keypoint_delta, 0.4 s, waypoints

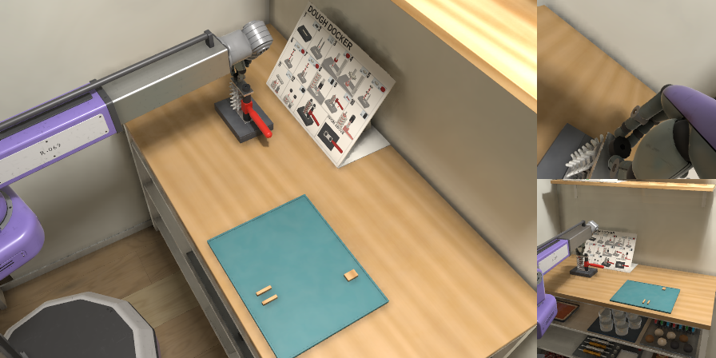R -87 1010 1207, 1 100 1, -42 0 91, 18, tips 15 31 122, 24 64 123, 7 63 123, -8 30 74, -17 31 65. Base. Camera 1172, 0 78 63, 100 0 0

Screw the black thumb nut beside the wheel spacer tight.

R500500501485500510513500487t501509497i499496499m499495498r500498494l501500495 B500500500
